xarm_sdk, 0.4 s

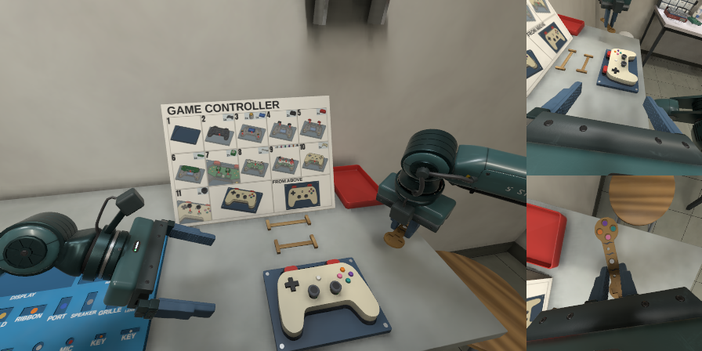R 455 -296 72, 18 -24 -95, -79 -62 1, 19. L 328 89 118, 14 -85 -50, -99 -16 0, 110. Base. Head 0 36. Camera 117 0 449, 81 0 -58, 0 -100 0
right.set_servo_cartesian([455.4, -295.7, 72.4, 179.7, -17.3, -51.7])
right.set_gripper_position(147)
left.set_servo_cartesian([327.8, 89.1, 118.2, -179.8, -59.9, -80.7])
left.set_gripper_position(848)
base.move(0.0, 0.0, 0.0)
head.move(0.0, 35.5)

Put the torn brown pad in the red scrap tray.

right.set_servo_cartesian([496.1, -297.9, 72.8, 179.9, -17.5, -35.8])
right.set_gripper_position(103)
left.set_servo_cartesian([326.8, 96.7, 125.7, -180.0, -59.9, -80.7])
base.move(0.1, 0.1, 0.0)
